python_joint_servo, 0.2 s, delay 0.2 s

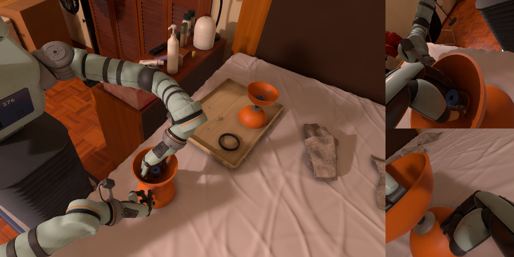R joints 82 36 -55 89 -124 47 -105, 610 101 50, -27 85 -46, 94 13 -33, 0, tips 18 37 67, 14 40 104, 5 37 62. L joints 91 52 -45 74 150 -114 -29, 605 144 115, 0 0 -100, 34 94 0, 30, tips 14 -19 104, 18 -60 106, 3 -61 105. Torso joints 79. Base. Camera 837 -127 687, -29 61 -74, 85 52 9
right.servo_j([1.424, 0.620, -0.967, 1.553, -2.167, 0.828, -1.830])
right.gripper.move(0.000)
right.move_thumb(0.018, 0.037, 0.067)
right.move_index(0.014, 0.040, 0.104)
right.move_middle(0.005, 0.037, 0.062)
left.servo_j([1.595, 0.911, -0.782, 1.287, 2.614, -1.992, -0.501])
left.gripper.move(0.030)
left.move_thumb(0.014, -0.019, 0.104)
left.move_index(0.018, -0.060, 0.106)
left.move_middle(0.003, -0.061, 0.105)
torso.move(0.079)
base.move(0.000, 0.000, 0.000)

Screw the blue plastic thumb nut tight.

right.servo_j([1.423, 0.616, -0.971, 1.551, -2.172, 0.829, -1.827])
right.move_thumb(0.018, 0.037, 0.068)
right.move_index(0.013, 0.045, 0.106)
left.servo_j([1.582, 0.926, -0.774, 1.318, 2.580, -1.946, -0.471])
left.gripper.move(0.034)
left.move_thumb(0.013, -0.016, 0.104)
left.move_index(0.018, -0.062, 0.105)
left.move_middle(0.003, -0.063, 0.105)
